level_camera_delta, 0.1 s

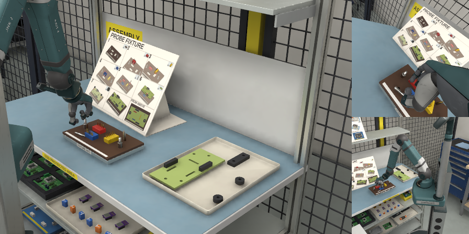R -307 685 1408, -11 99 6, 49 0 87, 9, tips 17 30 106, 18 64 107, 6 43 74. Base. Camera 1608, 1 42 91, 100 -1 0

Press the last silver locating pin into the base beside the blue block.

R500509499500500500499t500500500i500500500m500500499 B500500500
